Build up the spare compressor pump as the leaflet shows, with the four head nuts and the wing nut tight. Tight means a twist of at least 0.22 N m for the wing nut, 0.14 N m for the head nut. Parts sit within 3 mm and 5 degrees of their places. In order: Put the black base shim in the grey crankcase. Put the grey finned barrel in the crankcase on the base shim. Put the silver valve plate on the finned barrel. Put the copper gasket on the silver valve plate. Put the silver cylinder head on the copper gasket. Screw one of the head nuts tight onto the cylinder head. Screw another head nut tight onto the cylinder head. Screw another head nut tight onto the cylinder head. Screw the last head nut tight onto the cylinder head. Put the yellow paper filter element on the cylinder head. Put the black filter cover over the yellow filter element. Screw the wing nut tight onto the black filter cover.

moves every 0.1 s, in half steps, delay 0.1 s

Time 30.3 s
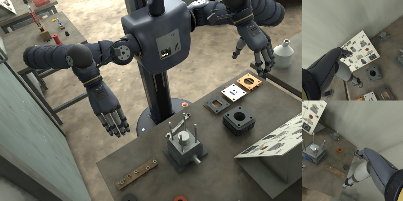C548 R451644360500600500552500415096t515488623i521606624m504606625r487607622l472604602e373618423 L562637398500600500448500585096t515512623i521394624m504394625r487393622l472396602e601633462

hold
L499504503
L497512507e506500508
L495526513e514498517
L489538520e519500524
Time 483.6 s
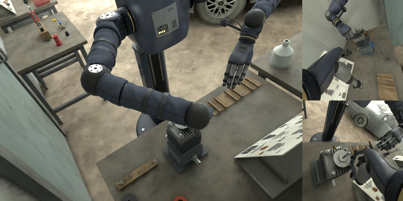C548 R515675367500600499524501597000t513535606i524557609m507545570r490541563l479540557e443612373 L555666416486598487550518585096t515514622i521391623m504391624r487391621l472393600e621623507

Rt506505497i497495497
Rt505505497i498495497
hold
Rt502499500i498501500
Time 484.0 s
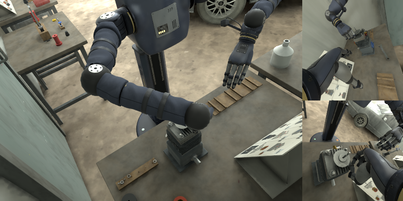C548 R515675367500600499524501597001t517535606i519558608m507545570r490541563l479540557e443612373 L555666416486598487550518585096t515514622i521391623m504391624r487391621l472393600e621623507

Rt502498499i499504499
Rt501497500i499505500
Rt498498500i503504500
Rt493500500i507501500
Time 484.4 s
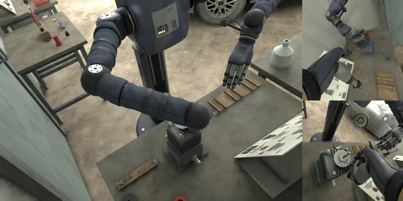C548 R515676367500600499524501597006t519532605i518562608m507545570r490541563l479540557e443612373 L555666416486598487550518585096t515514622i521391623m504391624r487391621l472393600e621623507

Rt490502500i510497500
Rt490502500i508496500
Rt495503500i503495500
Rt501505499i498494498
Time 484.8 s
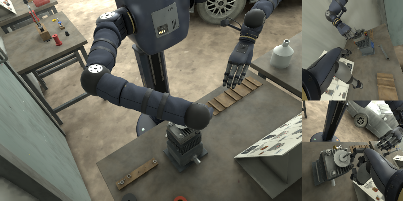C548 R515676367500600499524501597003t508534605i529560608m507545570r490541563l479540557e443612373 L555666416486598487550518585096t515514622i521391623m504391624r487391621l472393600e621623507

Rt505508499i495492498
Rt506506499i496494498
hold
Rt506504498
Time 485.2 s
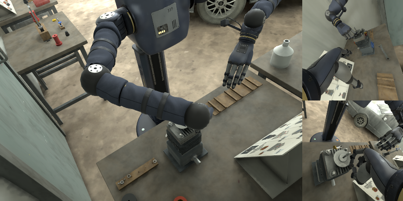C548 R515675367500600499524501597000t510537606i526556608m507545570r490541563l479540557e443612373 L555666416486598487550518585096t515514622i521391623m504391624r487391621l472393600e621623507

Ri496496497
Rt506504497
Rt506504497i495496497
Rt506505497
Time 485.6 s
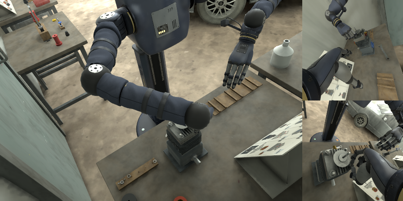C548 R515675367500600499524501597000t513535606i524557609m507545570r490541563l479540557e443612373 L555666416486598487550518585096t515514622i521391623m504391624r487391621l472393600e621623507

Rt506505497i497495497
Ri498495497
Rt503499500i498500500
Rt502498499i499503499
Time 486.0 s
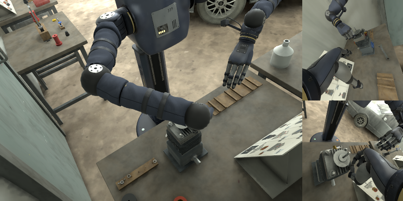C548 R515675367500600499524501597002t518535606i518558608m507545570r490541563l479540557e443612373 L555666416486598487550518585096t515514622i521391623m504391624r487391621l472393600e621623507

Rt502497499i500505499
R500502500t499498500i501504500
Rt495499500i505502500
Rt490501500i508499500
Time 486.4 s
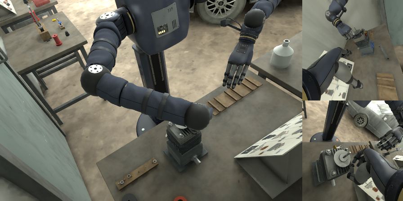C548 R515676367500600499524501597006t519532605i519563608m507545570r490541563l479540557e443612373 L555666416486598487550518585096t515514622i521391623m504391624r487391621l472393600e621623507

Rt489502500i509496500
Rt493503500i505496500
Rt499505500i500494500
Rt504507499i496493498
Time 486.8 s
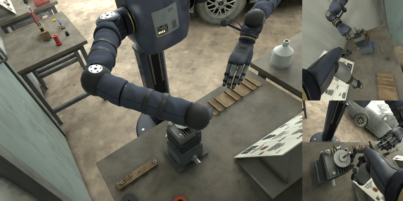C548 R515676367500600499524501597002t507534605i528559608m507545570r490541563l479540557e443612373 L555666416486598487550518585096t515514622i521391623m504391624r487391621l472393600e621623507

Rt506507499i496492498
Rt505504499i497495498
Rt506504498
Ri496496497
